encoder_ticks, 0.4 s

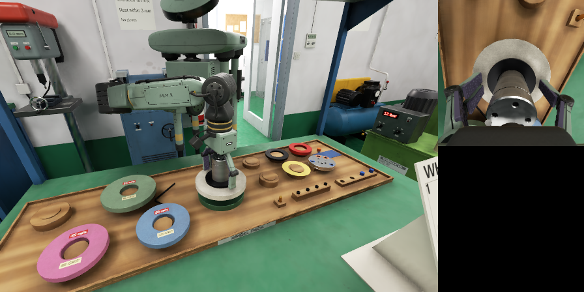R joints 21 103 -78 107 107 -97 -51, 606 258 80, 0 -1 -100, 65 76 -1, 104. Torso joints 613. Base. Camera 1062 393 418, -85 -26 -45, -28 96 -1
2292,3225,1158,3271,3260,941,1465,104,613,0,0,2048

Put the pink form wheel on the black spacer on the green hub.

2288,3268,1204,3228,3309,898,1449,104,614,0,0,2048
